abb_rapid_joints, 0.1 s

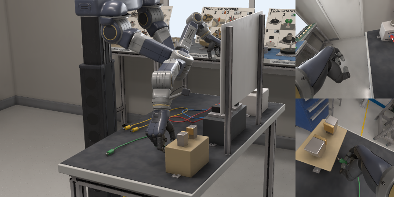R joints 7 66 84 76 -64 -64 29, 430 -598 886, 29 17 -94, -25 -94 -24, 2, tips 20 34 107, 18 57 108, 7 45 62, -10 43 56, -22 42 50. L joints -25 43 70 128 -12 -115 -34, 400 305 1003, 8 -24 -97, -95 -31 0, 10, tips 17 -29 107, 18 -65 108, 6 -43 74, -10 -40 66, -21 -39 59. Torso joints 606. Base. Camera 905 -2072 1519, -34 90 -28, 94 34 -3
T_ROB_R: MoveAbsJ [6.7,65.6,83.9,75.7,-63.6,-63.5,29.3], vmax, fine, tool0;
T_ROB_R: g_MoveTo 2.2;
T_ROB_R: Set_thumb [19.9,34.1,106.7];
T_ROB_R: Set_index [18.5,57.2,107.7];
T_ROB_R: Set_middle [6.7,45.3,62.4];
T_ROB_R: Set_ring [-9.9,42.9,55.5];
T_ROB_R: Set_little [-22.3,41.9,50.3];
T_ROB_L: MoveAbsJ [-25.2,42.8,70.5,127.9,-11.6,-114.8,-34.0], vmax, fine, tool0;
T_ROB_L: g_MoveTo 10.1;
T_ROB_L: Set_thumb [17.5,-29.0,106.5];
T_ROB_L: Set_index [17.8,-65.0,107.8];
T_ROB_L: Set_middle [6.5,-43.4,73.8];
T_ROB_L: Set_ring [-9.6,-40.1,65.8];
T_ROB_L: Set_little [-21.2,-39.3,59.2];
Set_torso [605.9];
Set_base [0.0,0.0,0.0];

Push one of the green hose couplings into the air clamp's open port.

T_ROB_R: MoveAbsJ [7.1,65.7,83.8,75.9,-62.5,-63.8,26.5], vmax, fine, tool0;
T_ROB_R: g_MoveTo 0.0;
T_ROB_R: Set_thumb [21.0,42.3,103.1];
T_ROB_R: Set_index [20.0,49.3,103.7];
T_ROB_R: Set_middle [6.8,44.6,63.0];
T_ROB_R: Set_ring [-10.0,43.1,55.4];
T_ROB_R: Set_little [-22.0,42.0,50.1];
T_ROB_L: g_MoveTo 10.3;
T_ROB_L: Set_thumb [17.6,-29.1,106.5];
T_ROB_L: Set_middle [6.5,-43.6,73.7];
T_ROB_L: Set_ring [-9.7,-40.1,65.1];
T_ROB_L: Set_little [-21.3,-39.5,58.6];
